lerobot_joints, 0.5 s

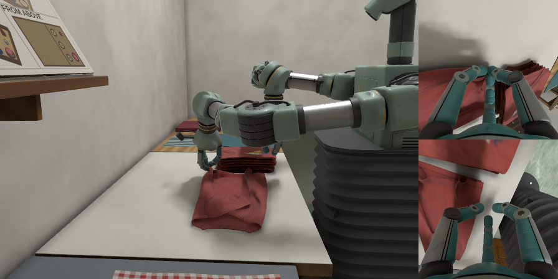R joints 98 28 -88 128 -120 117 74, 359 -103 104, 0 -9 -100, -97 22 -2, 19, tips 0 -17 146, 15 9 147, -15 9 147. L joints 81 5 -80 70 -119 85 -18, 577 -115 46, 8 -42 -90, 53 -75 40, 0, tips 0 7 147, 7 -6 148, -7 1 144. Torso joints 243. Base. Camera 420 1055 368, 12 -97 -20, -99 -12 -2
{"right_j1.pos": 98.1, "right_j2.pos": 27.7, "right_j3.pos": -88.0, "right_j4.pos": 128.1, "right_j5.pos": -119.7, "right_j6.pos": 117.1, "right_j7.pos": 74.2, "right_grip.pos": 13, "right_thumb_x.pos": 0.0, "right_thumb_y.pos": -17.4, "right_thumb_z.pos": 146.3, "right_index_x.pos": 14.9, "right_index_y.pos": 8.9, "right_index_z.pos": 146.8, "right_middle_x.pos": -15.2, "right_middle_y.pos": 8.9, "right_middle_z.pos": 146.8, "left_j1.pos": 81.4, "left_j2.pos": 5.2, "left_j3.pos": -79.6, "left_j4.pos": 70.2, "left_j5.pos": -119.3, "left_j6.pos": 84.8, "left_j7.pos": -18.4, "left_grip.pos": 0, "left_thumb_x.pos": 0.0, "left_thumb_y.pos": 7.2, "left_thumb_z.pos": 147.1, "left_index_x.pos": 7.0, "left_index_y.pos": -6.2, "left_index_z.pos": 147.6, "left_middle_x.pos": -6.9, "left_middle_y.pos": 0.6, "left_middle_z.pos": 143.7, "t1.pos": 242.7, "forward.pos": 0.0, "left.pos": 0.0, "turn_left.pos": 0.0}

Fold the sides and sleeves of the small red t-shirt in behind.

{"right_j1.pos": 98.1, "right_j2.pos": 27.7, "right_j3.pos": -88.0, "right_j4.pos": 128.0, "right_j5.pos": -119.6, "right_j6.pos": 117.1, "right_j7.pos": 74.1, "right_grip.pos": 13, "right_thumb_x.pos": 0.0, "right_thumb_y.pos": -17.4, "right_thumb_z.pos": 146.3, "right_index_x.pos": 14.8, "right_index_y.pos": 8.9, "right_index_z.pos": 146.9, "right_middle_x.pos": -15.1, "right_middle_y.pos": 8.9, "right_middle_z.pos": 146.8, "left_j1.pos": 79.7, "left_j2.pos": 7.5, "left_j3.pos": -78.4, "left_j4.pos": 78.4, "left_j5.pos": -118.5, "left_j6.pos": 85.1, "left_j7.pos": -14.0, "left_grip.pos": 17, "left_thumb_x.pos": 0.0, "left_thumb_y.pos": -16.7, "left_thumb_z.pos": 131.0, "left_index_x.pos": -20.9, "left_index_y.pos": 12.1, "left_index_z.pos": 123.8, "left_middle_x.pos": 17.4, "left_middle_y.pos": 10.3, "left_middle_z.pos": 126.6, "t1.pos": 242.7, "forward.pos": 0.0, "left.pos": 0.0, "turn_left.pos": 0.0}
